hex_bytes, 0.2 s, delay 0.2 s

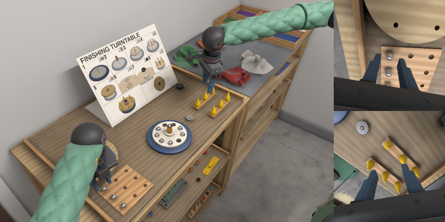R 169 627 856, 0 100 0, -28 0 96, 48. L -203 704 443, 0 100 0, 76 0 65, 34. Camera 761, 0 67 74, 100 0 0

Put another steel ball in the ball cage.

7FF80080080080080090180480486D800800800B1E
